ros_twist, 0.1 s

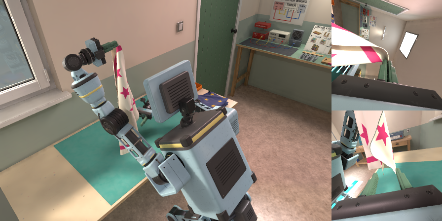R 495 55 185, -33 94 -14, 94 33 1, 49. L 458 163 733, -12 -98 14, 2 14 99, 2. Base. Camera -413 755 1091, 56 -59 -58, -74 -68 -2

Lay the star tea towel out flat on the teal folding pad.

right_twist: {linear: {x: -0.054, y: 0.002, z: -0.008}, angular: {x: 0.08, y: -0.01, z: -0.08}}
right_gripper: {position: 0.049}
left_twist: {linear: {x: 0.000, y: 0.000, z: 0.000}, angular: {x: 0.00, y: 0.00, z: 0.00}}
left_gripper: {position: 0.004}
cmd_vel: {linear: {x: 0.000, y: 0.000}, angular: {z: 0.00}}
